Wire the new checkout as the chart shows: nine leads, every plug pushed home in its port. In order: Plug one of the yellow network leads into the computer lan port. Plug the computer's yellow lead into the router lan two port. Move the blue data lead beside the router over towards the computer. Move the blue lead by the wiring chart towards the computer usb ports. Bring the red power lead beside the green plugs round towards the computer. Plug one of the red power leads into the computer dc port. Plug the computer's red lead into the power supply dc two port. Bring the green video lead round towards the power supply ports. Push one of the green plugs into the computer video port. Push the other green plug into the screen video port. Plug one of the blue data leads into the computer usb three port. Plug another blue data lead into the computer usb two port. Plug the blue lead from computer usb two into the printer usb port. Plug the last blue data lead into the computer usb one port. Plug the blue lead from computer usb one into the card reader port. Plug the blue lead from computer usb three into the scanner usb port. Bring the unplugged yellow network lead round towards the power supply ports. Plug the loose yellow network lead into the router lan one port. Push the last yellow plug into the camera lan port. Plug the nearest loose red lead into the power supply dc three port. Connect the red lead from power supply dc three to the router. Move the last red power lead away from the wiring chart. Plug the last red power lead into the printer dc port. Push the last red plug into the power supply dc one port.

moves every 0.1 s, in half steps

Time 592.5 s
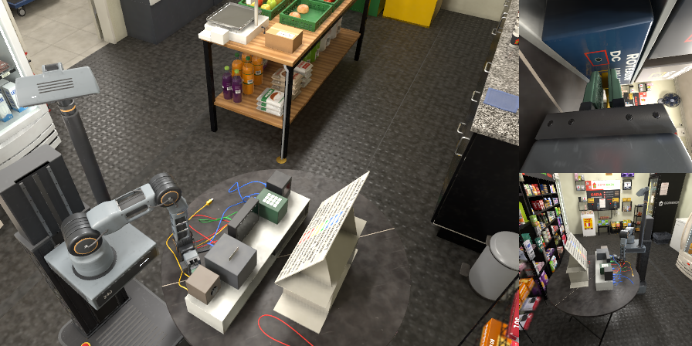C545 R446864469546505412503400496012e417778510

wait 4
R509502493
R507502495
R505502497
R503502496
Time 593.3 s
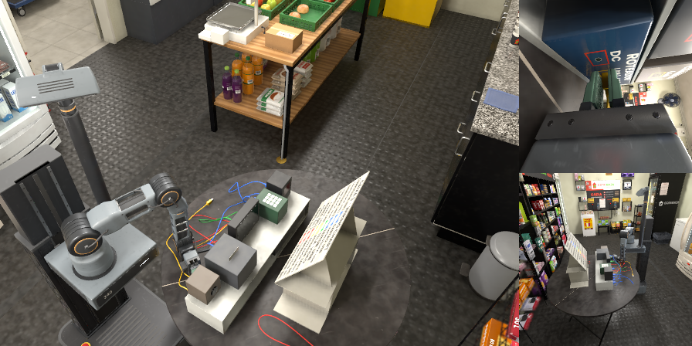C545 R446864469547504412503400497012e417778510

R500502498
R500500500
R498500500
R496500501
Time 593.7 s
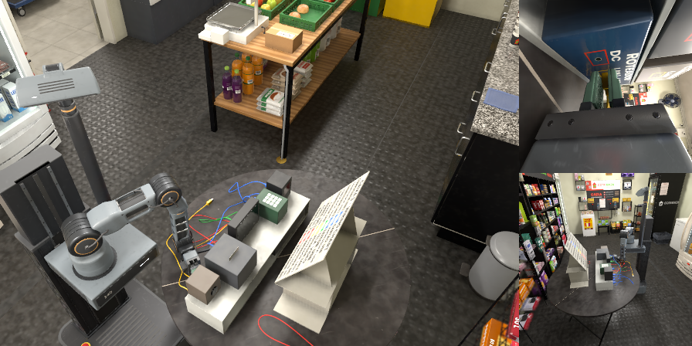C545 R446864469547505412503400496012e417777510

R496500501500500500500
hold
hold
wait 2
R498500500500502500515
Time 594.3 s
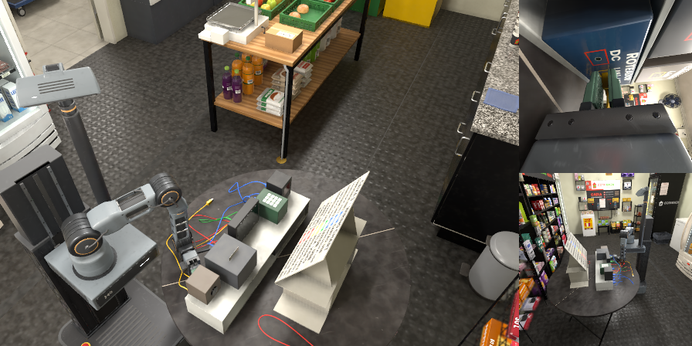C545 R446864469548504412503400496012e417777510

R500500500500502500510
hold
hold
hold
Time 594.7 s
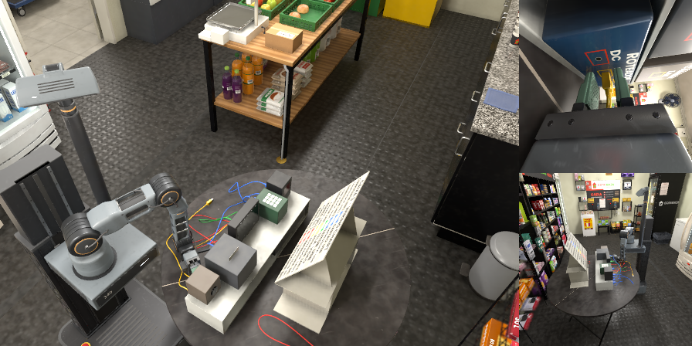C545 R446864470547504412503400497024e417778510

hold
hold
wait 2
R496498512
R492496523
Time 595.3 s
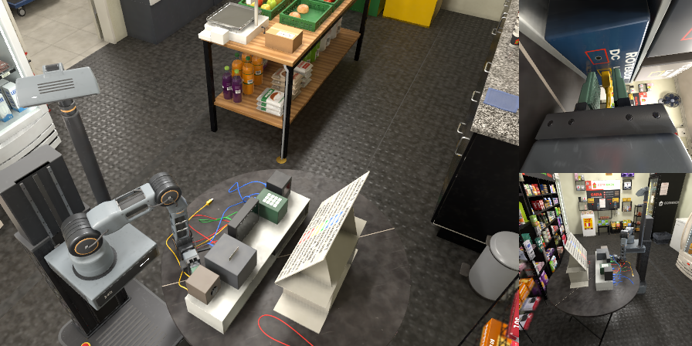C545 R445864471547504412503400496022e417777511

R484490534506500501500
R477484541512500500500
R468476546518498499500
R464472545525498498500
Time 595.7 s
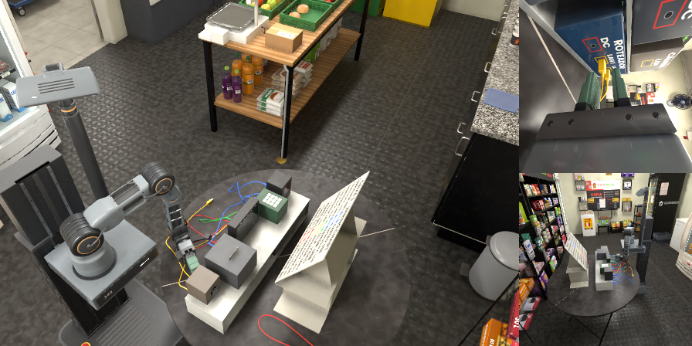C545 R439860481548514413502401485022e410770517

R475472545527496496500
R488474547528492492504
R495476546526492490500
R495476546526492488500
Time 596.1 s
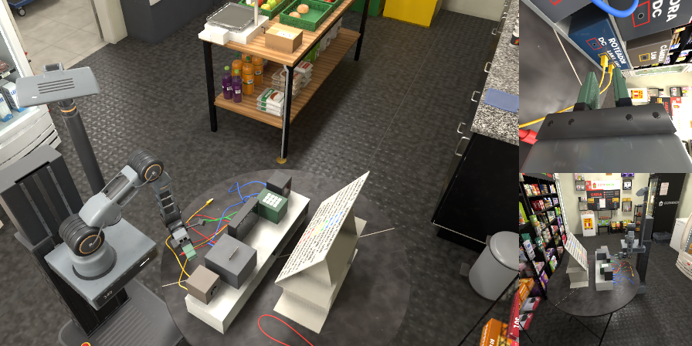C545 R437854491554528421497406465026e401758521

R495476546528492488500
R493476545528492490500
R493476545526492490500
R495476546528492490500
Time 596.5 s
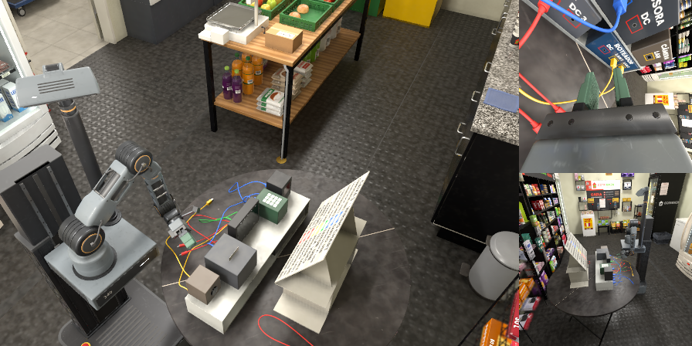C545 R435849501562539431493416446026e393748521

R495476544528492490500
R495474546526490488500
R494480548526490490500
R496484552528490492500
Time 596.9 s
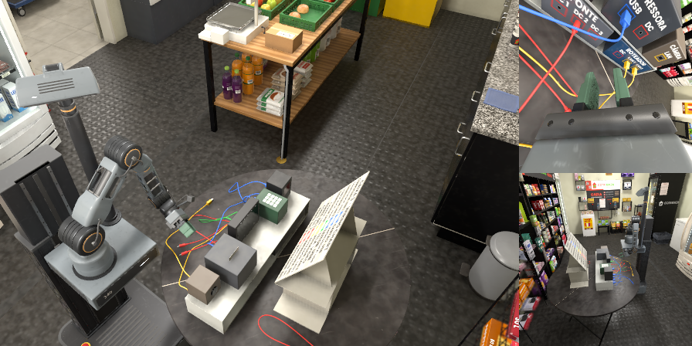C545 R434844512570547445491430429026e386740519

R498490552527488494500
R502494553525486494500
R503500555525484496500
R503506555525480498500
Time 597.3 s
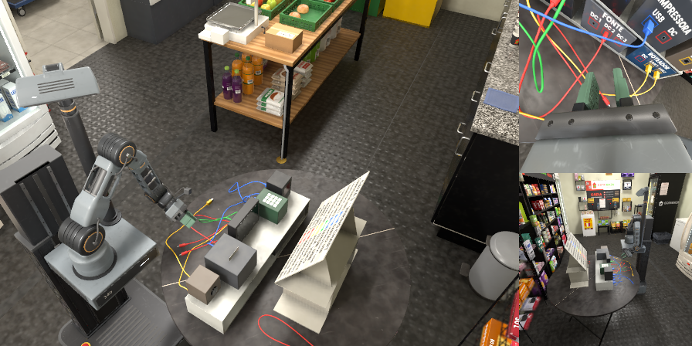C545 R434843524577553464498446416026e381737518

R503512555522480500500
R503514557522478502500
R503516557522478502500
R503518555522478502504
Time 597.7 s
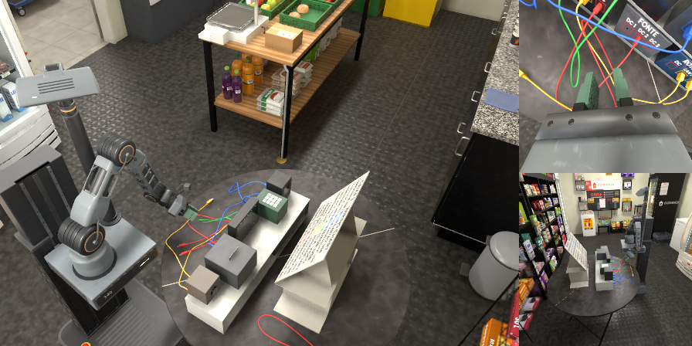C545 R435846537581557486512461409026e381738520

R505518556522478502500
R505516558522478502500
R505516558522478502500
R504516553522478502500
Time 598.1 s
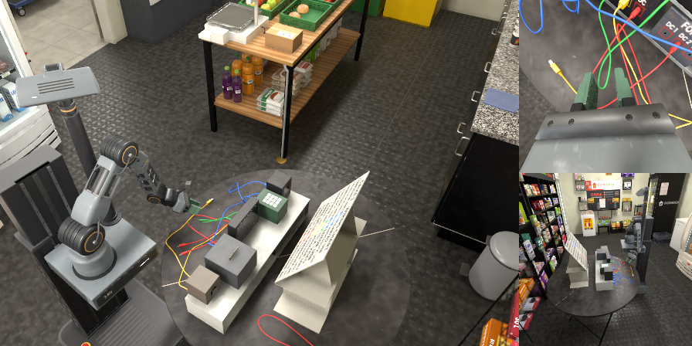C545 R436850550581559509528476407030e382740522

R503516555522478502500
R505516558522478502500
R505514558522478502503
R503514557522478502500
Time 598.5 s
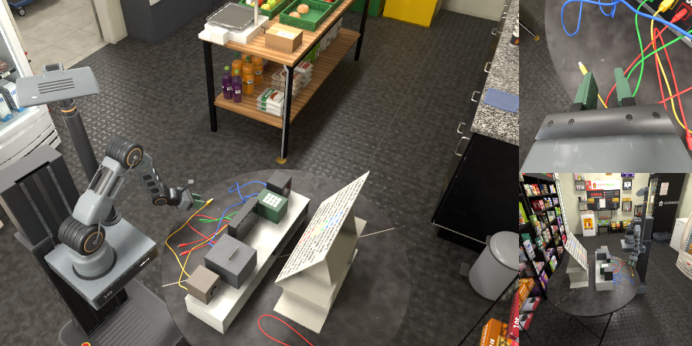C545 R437854563576556532543492410030e385745524

R507518558520478499500
R511524557516480499495
R516526549511482498500
R518522537505486497500
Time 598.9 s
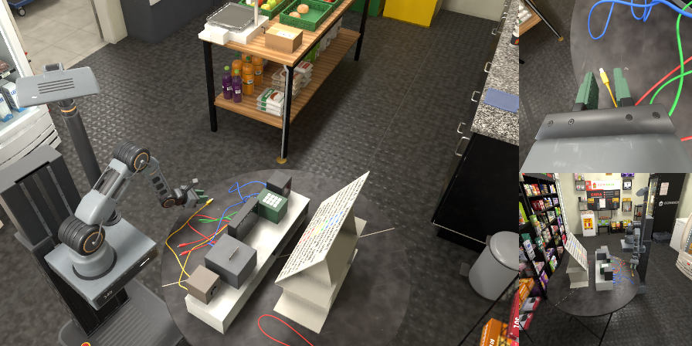C545 R440859574571551548556500417027e389752527

R518518529503490496500
R513514522502492498500
R506508511
hold
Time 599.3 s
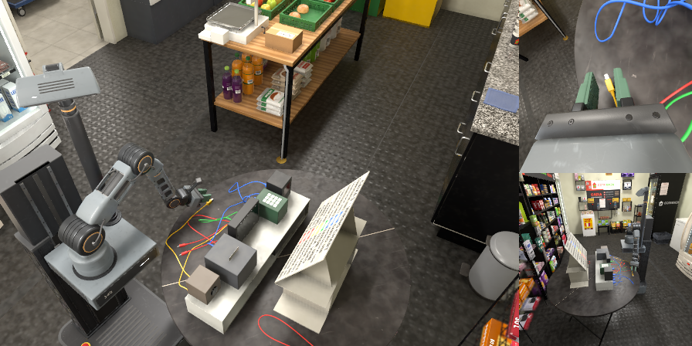C545 R442862578570550552560501420027e391757529

hold
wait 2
R502510500
R504518503500498500500
R506524501
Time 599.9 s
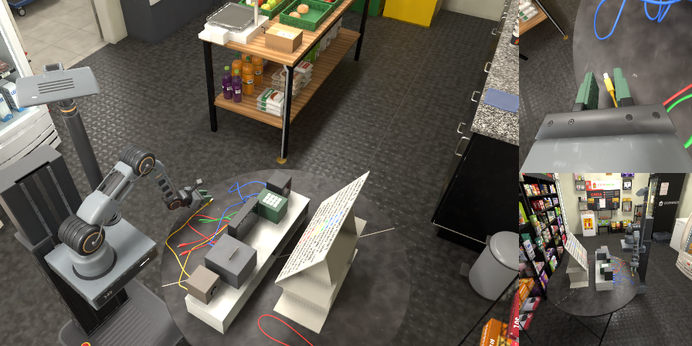C545 R443864579569550552560501420027e392759529

R506524501
R504524501498500498500
R502520502498500498503
R500520500
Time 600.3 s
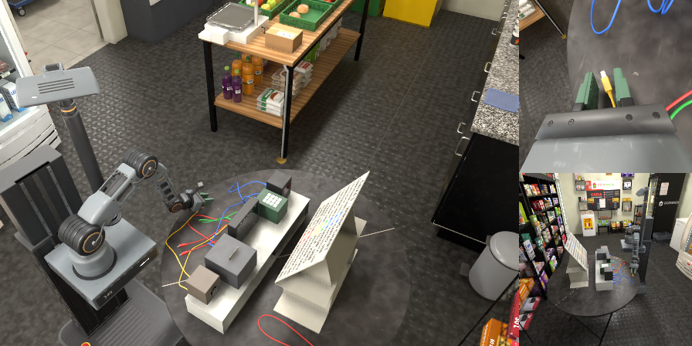C545 R444870579570550552560499420027e393764531

R500516500
R500512500
R500508500500500500497
hold
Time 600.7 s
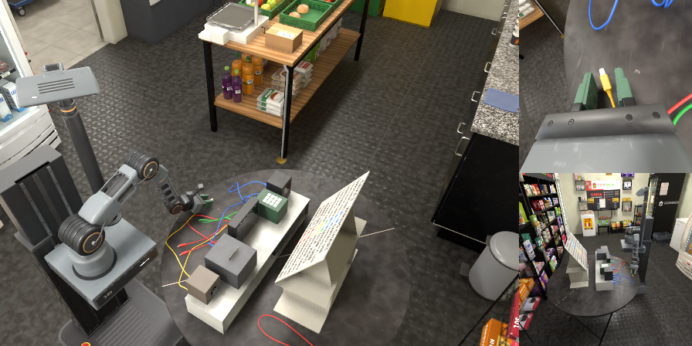C545 R444872579570550552560499420030e394767531

hold
hold
hold
hold
R500502500500500500475
